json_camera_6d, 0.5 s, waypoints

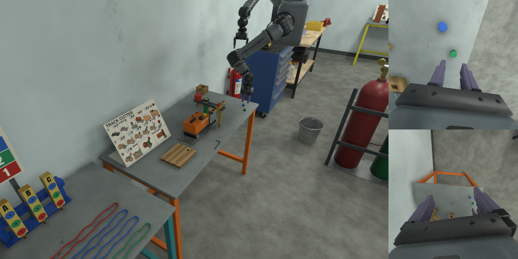R 408 -726 2190, 1 82 57, 95 17 -26, 94. L 428 -238 2060, 1 83 56, 84 29 -45, 36. Base. Camera 1079, -1 -82 -57
{"right": {"position": [0.408, -0.726, 2.190], "rotation": [0.314, -0.545, 0.777, 0.949, 0.171, -0.264], "gripper": 0.094}, "left": {"position": [0.428, -0.238, 2.060], "rotation": [0.541, -0.474, 0.695, 0.841, 0.294, -0.454], "gripper": 0.036}, "base": [0.000, 0.000, 0.000]}

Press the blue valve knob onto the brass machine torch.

{"right": {"position": [0.408, -0.726, 2.189], "rotation": [0.314, -0.544, 0.778, 0.949, 0.171, -0.264], "gripper": 0.094}, "left": {"position": [0.432, -0.208, 2.087], "rotation": [0.541, -0.483, 0.688, 0.841, 0.293, -0.456], "gripper": 0.036}, "base": [0.000, 0.000, 0.000]}
